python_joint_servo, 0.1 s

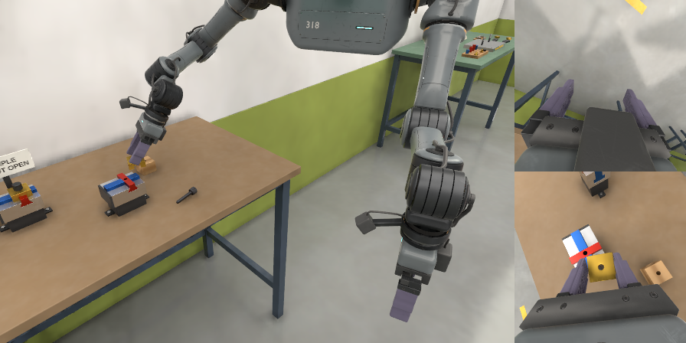R joints -32 48 18 120 -43 -63 -74, 368 -514 140, 42 -41 -81, -69 -72 1, 48. L joints 30 0 1 75 -2 -105 87, 593 243 145, 0 0 -100, 100 -8 0, 94. Torso joints 578. Base. Camera 1064 158 644, -79 -32 -53, -37 93 -1
right.servo_j([-0.562, 0.836, 0.309, 2.087, -0.743, -1.104, -1.298])
right.gripper.move(0.048)
left.servo_j([0.522, -0.007, 0.010, 1.305, -0.040, -1.827, 1.520])
left.gripper.move(0.094)
torso.move(0.578)
base.move(0.000, 0.000, 0.000)

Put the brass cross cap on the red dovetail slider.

right.servo_j([-0.564, 0.930, 0.273, 2.041, -0.666, -0.959, -1.396])
right.gripper.move(0.038)
